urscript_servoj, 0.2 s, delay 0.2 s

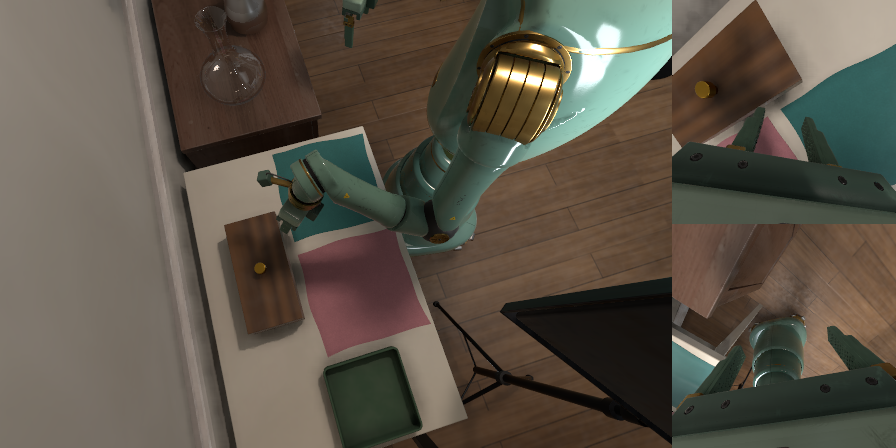R joints 89 33 -110 111 -126 84 -124, 392 -128 961, 0 0 -100, 0 -100 0, 110. L joints -2 15 21 125 61 -136 30, 342 424 938, 24 20 -95, -11 -97 -23, 50. Torso joints 423. Base. Camera 159 617 1738, 10 -26 -96, -93 -37 0
servoj([1.5525, 0.5765, -1.9173, 1.9287, -2.2023, 1.4622, -2.1629]) # right
rq_move(0) # right
servoj([-0.0395, 0.2561, 0.3656, 2.1771, 1.0588, -2.3721, 0.5191]) # left
rq_move(139) # left
set_torso([0.423])
set_base([0.000, 0.000, 0.0000])

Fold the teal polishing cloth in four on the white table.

servoj([1.5528, 0.5778, -1.9173, 1.9321, -2.2036, 1.4623, -2.1608]) # right
servoj([0.0398, 0.2410, 0.2647, 2.1339, 1.0366, -2.3863, 0.5214]) # left
set_base([0.001, 0.003, 0.0697])
